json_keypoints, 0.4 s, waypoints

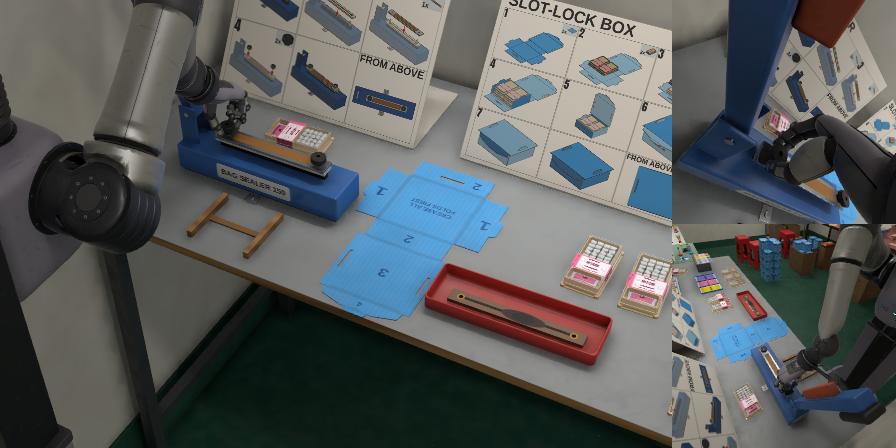R 542 11 96, 0 0 -100, 97 -25 0, 18, tips 12 24 104, 20 54 105, 4 54 105, -9 35 47. Camera -685 -938 1239, 64 39 -67, 49 -87 -3
{"arm": {"points": [542.0, 11.3, 216.2, 523.9, 15.9, 96.2, 560.4, 6.5, 96.2], "thumb": [11.8, 23.6, 104.1], "index": [19.6, 53.7, 104.9], "middle": [4.4, 54.1, 104.8], "ring": [-9.0, 35.4, 47.5]}}

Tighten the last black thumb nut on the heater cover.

{"arm": {"points": [541.8, 11.8, 214.8, 521.2, 17.0, 94.8, 562.9, 5.8, 94.9], "thumb": [11.7, 20.2, 104.4], "index": [19.9, 57.1, 105.3], "middle": [4.4, 57.4, 105.4], "ring": [-9.0, 35.4, 47.4]}}
